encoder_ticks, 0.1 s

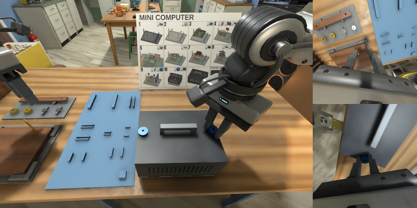R joints 108 53 -93 136 -75 90 -38, 293 -165 102, 0 0 -100, 87 50 0, 21. L joints 120 63 -107 106 -74 96 8, 409 300 147, 0 0 -100, -57 -82 0, 44. Torso joints 379. Base. Head -6 45. Camera 121 -8 370, 71 -7 -70, -10 -100 0
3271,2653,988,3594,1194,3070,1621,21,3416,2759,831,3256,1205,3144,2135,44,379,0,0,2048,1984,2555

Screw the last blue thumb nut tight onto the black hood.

3299,2653,957,3593,1199,3055,1943,0,3416,2758,831,3255,1205,3144,2136,44,379,0,0,2048,1984,2555
